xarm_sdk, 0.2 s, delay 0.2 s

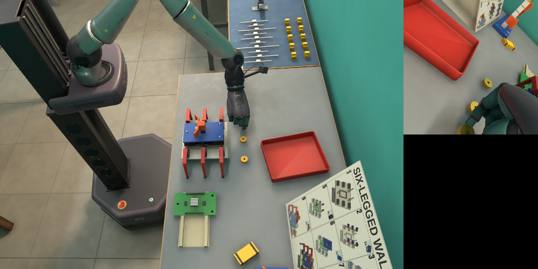R 561 -226 31, -2 -2 -100, -2 -100 2, 9, tips 16 29 124, 15 63 125, 6 45 63, -10 43 56, -22 42 51. Base. Camera 426 -919 972, -2 58 -81, 98 -13 -12
arm.set_servo_cartesian([561.4, -225.6, 30.7, 178.9, 1.3, -1.3])
arm.set_gripper_position(84)
arm.move_thumb(15.5, 29.2, 124.2)
arm.move_index(15.2, 62.8, 125.3)
arm.move_middle(6.4, 44.6, 63.2)
arm.move_ring(-10.0, 43.0, 56.4)
arm.move_little(-21.8, 41.8, 51.2)
base.move(0.0, 0.0, 0.0)

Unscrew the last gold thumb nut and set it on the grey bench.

arm.set_servo_cartesian([562.3, -225.2, 13.7, 178.8, 1.0, -1.2])
arm.set_gripper_position(0)
arm.move_thumb(15.5, 34.1, 123.2)
arm.move_index(16.2, 57.8, 124.3)
arm.move_middle(6.4, 44.6, 64.1)
arm.move_ring(-10.2, 43.3, 56.6)
arm.move_little(-21.8, 40.8, 52.2)
base.move(0.1, 0.0, 0.0)
